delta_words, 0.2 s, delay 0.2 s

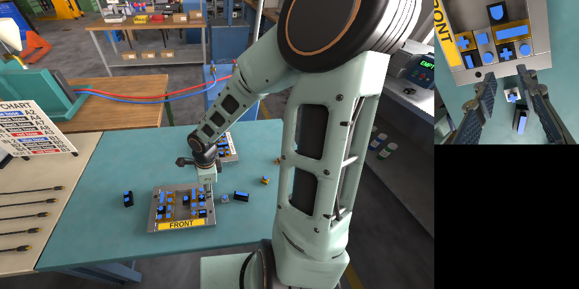R -38 603 335, 0 100 0, -17 0 99, 34. Base. Camera 703, 0 72 69, 100 0 0

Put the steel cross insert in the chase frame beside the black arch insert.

R right 45 down 16 away 4 ccw 1 B500500500
